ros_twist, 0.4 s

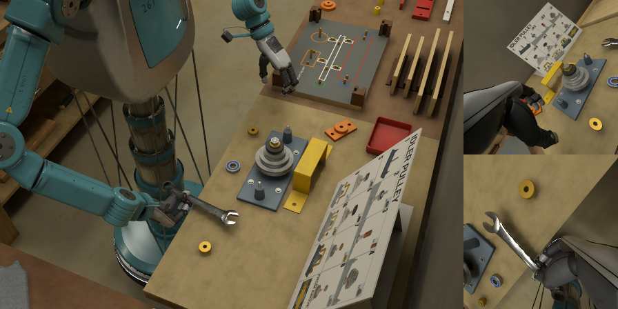R 273 -250 879, 18 97 -18, 12 -20 -97, 0, tips 15 41 123, 23 55 125, 6 53 125. L 384 89 1012, 0 0 -100, -94 34 0, 58, tips 15 -10 125, 24 -83 125, 6 -83 125. Base. Camera 730 -896 1899, -30 60 -74, 91 40 -4

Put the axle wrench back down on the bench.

right_twist: {linear: {x: 0.003, y: -0.003, z: -0.035}, angular: {x: 0.00, y: 0.07, z: 0.01}}
right_gripper: {position: 0.000}
right_thumb: {thumb_x: 0.000, thumb_y: 0.000, thumb_z: 0.000}
right_index: {index_x: 0.000, index_y: 0.000, index_z: 0.000}
right_middle: {middle_x: 0.000, middle_y: 0.000, middle_z: 0.000}
left_twist: {linear: {x: 0.000, y: 0.000, z: 0.000}, angular: {x: 0.00, y: 0.00, z: 0.00}}
left_gripper: {position: 0.058}
left_thumb: {thumb_x: 0.000, thumb_y: 0.000, thumb_z: 0.000}
left_index: {index_x: 0.000, index_y: 0.000, index_z: 0.000}
left_middle: {middle_x: 0.000, middle_y: 0.000, middle_z: 0.000}
cmd_vel: {linear: {x: 0.000, y: 0.000}, angular: {z: 0.000}}
